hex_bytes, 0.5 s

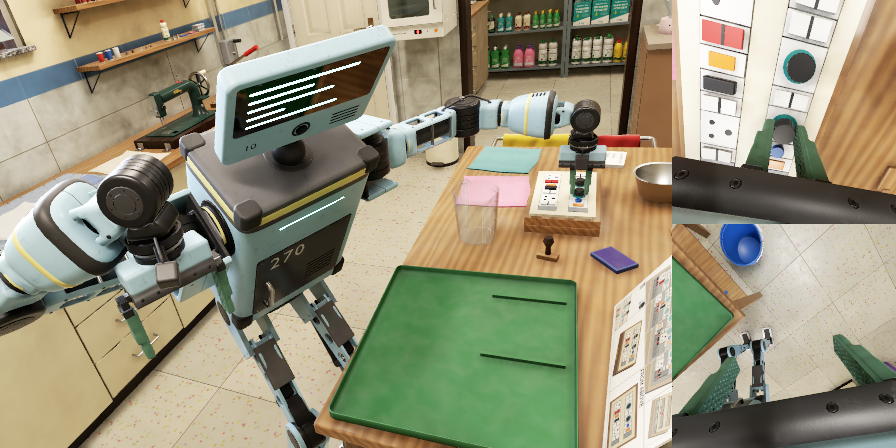R -275 420 540, 0 100 0, -78 0 -63, 110. L 568 683 1252, 0 100 0, 91 0 -41, 24. Base. Camera 757, -8 48 88, 99 16 0

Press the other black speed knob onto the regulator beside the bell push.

8008008008008008000008037FF86C7FF7F07FDFEC800800800
